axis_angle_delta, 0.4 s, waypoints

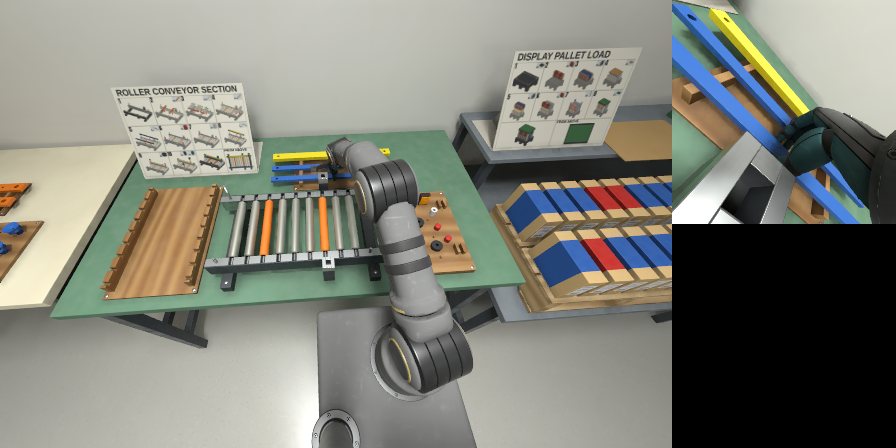R 653 113 841, -1 -1 -100, 100 0 -1, 19, tips 13 24 105, 19 56 105, 3 55 104. Base. Camera 12 154 1466, 57 -4 -82, -7 -100 0

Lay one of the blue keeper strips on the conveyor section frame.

position: 0.0 0.0 0.0; rotation: 0.99 -0.06 -0.11 0.7; gripper: 0.1; thumb: -0.1 1.1 -0.2; index: -0.1 -0.6 -0.2; middle: 0.0 -0.6 -0.2
base: 0.0 0.0 0.0
